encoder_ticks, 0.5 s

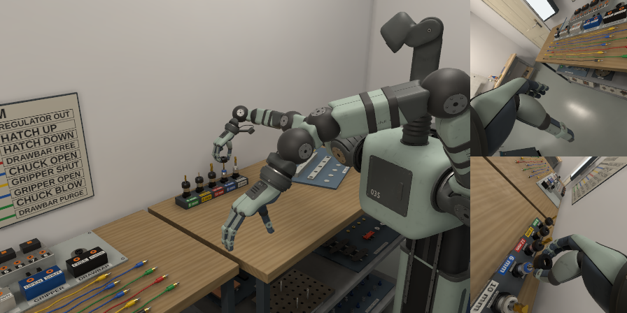R joints 156 83 -44 20 -54 -70 -39, 285 -742 996, 1 0 -100, 99 13 1, 28, tips 13 18 105, 20 59 105, 5 59 105, -9 36 48. L joints 153 1 31 91 32 -25 0, 570 72 1155, 0 0 -100, -100 0 0, 81, tips 13 10 103, 18 -89 104, 3 -89 105, -11 -90 102. Torso joints 742. Base. Camera 872 690 1579, -38 -86 -35, -91 42 -3
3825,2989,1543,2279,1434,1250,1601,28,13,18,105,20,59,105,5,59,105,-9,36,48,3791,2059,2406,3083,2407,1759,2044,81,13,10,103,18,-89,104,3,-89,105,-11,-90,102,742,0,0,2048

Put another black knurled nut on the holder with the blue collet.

3781,3000,1543,2317,1452,1312,1560,13,13,26,103,19,55,104,5,56,104,-9,36,47,3791,2059,2406,3083,2407,1759,2044,81,13,10,103,18,-89,104,3,-89,105,-11,-90,102,742,0,0,2048
